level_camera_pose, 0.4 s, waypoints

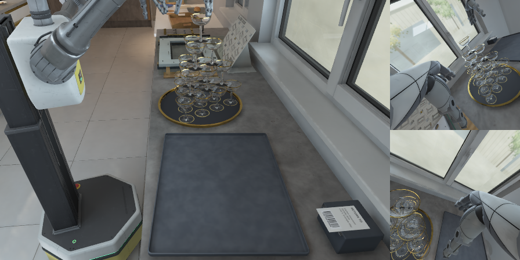R -7 220 1074, 0 100 1, 96 0 -27, 104, tips 9 -10 133, 25 112 135, 6 113 136, -11 113 132. L -212 319 1479, 29 95 -13, -87 31 38, 104, tips 9 10 133, 25 -112 135, 6 -113 135, -11 -113 131. Base. Camera 704, 0 58 81, 100 0 0
R498555519500600501596500473104t500500500i500500500m500500500r500500500 L447580620529595487413531538104t500500500i500500500m500500500r500500500 B500500500

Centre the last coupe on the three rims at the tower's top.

R488562483500600500596500473104 L447580620528595488413531538104
